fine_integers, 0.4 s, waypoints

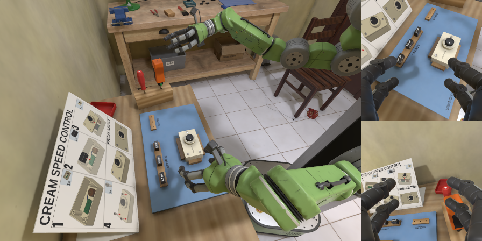R 706 -205 314, 85 50 -18, 44 -84 -31, 75, tips 18 -46 147, 18 45 147, -18 45 147, -18 -45 147. L 574 239 189, 50 -51 -70, -71 -70 0, 75, tips 18 46 147, 18 -45 147, -18 -45 147, -18 45 147. Base. Camera 592 468 655, 8 -64 -77, -99 -11 -2
70626,-20464,31440,-20608,-2273,-15751,7511,1842,-4574,14667,1842,4537,14670,-1842,4538,14670,-1842,-4538,14671,57421,23887,18920,24474,-10221,10224,7508,1842,4597,14698,1842,-4511,14680,-1842,-4512,14680,-1842,4508,14681,0,0,0

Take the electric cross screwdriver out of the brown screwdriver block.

71529,-27024,23550,-23815,-5841,-15187,7516,1842,-4552,14668,1842,4603,14672,-1842,4603,14671,-1842,-4603,14673,57424,23887,18907,24471,-10222,10221,7576,1842,4576,14699,1842,-4605,14684,-1842,-4605,14684,-1842,4602,14685,-11,13,2
